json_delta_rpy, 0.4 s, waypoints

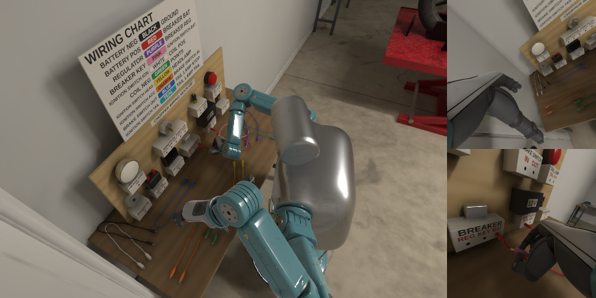R 501 -216 869, 52 -3 -85, 18 -97 14, 1, tips 18 34 107, 19 56 108, 7 45 63. L 329 341 1282, 0 0 -100, -100 0 0, 96, tips 15 12 123, 21 -106 124, 4 -106 125. Base. Camera 171 576 1927, 20 -59 -78, -97 -25 -6

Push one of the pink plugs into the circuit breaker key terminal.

{"right": {"position": {"x": 22.6, "y": 11.9, "z": -13.3}, "rotation": {"roll": -8.3, "pitch": -2.7, "yaw": -13.0}, "grip": 0.00, "thumb": {"thumb_x": 0.6, "thumb_y": 3.6, "thumb_z": -2.1}, "index": {"index_x": 0.8, "index_y": -4.7, "index_z": -2.3}, "middle": {"middle_x": 0.0, "middle_y": 0.0, "middle_z": 1.5}}, "left": {"position": {"x": 0.2, "y": -0.1, "z": 0.3}, "rotation": {"roll": -0.1, "pitch": 0.0, "yaw": 0.0}}}
